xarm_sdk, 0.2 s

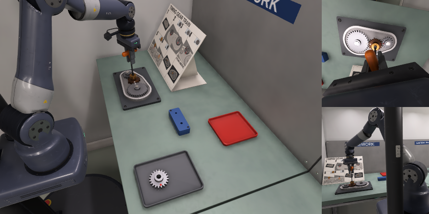R 447 323 143, 0 0 -100, -41 91 0, 17. Base. Camera 309 -532 664, 22 68 -69, 95 -33 -2
arm.set_servo_cartesian([446.8, 322.8, 143.0, -179.9, 0.0, -155.6])
arm.set_gripper_position(134)
base.move(0.0, 0.0, 0.0)

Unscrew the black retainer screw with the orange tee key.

arm.set_servo_cartesian([446.4, 323.4, 143.4, -179.9, 0.0, -161.9])
arm.set_gripper_position(1)
base.move(0.1, 0.2, 0.0)
